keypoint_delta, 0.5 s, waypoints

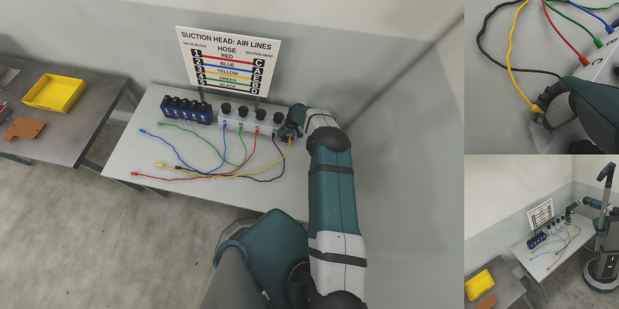R 319 867 478, 60 80 -5, -78 60 16, 11, tips 15 35 123, 23 60 125, 6 60 125. Base. Head 53 66. Camera 924, 0 91 41, 100 0 0

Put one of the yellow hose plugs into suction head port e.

R501499505492507503509494499t500500500i499501500m500500499 B500500500
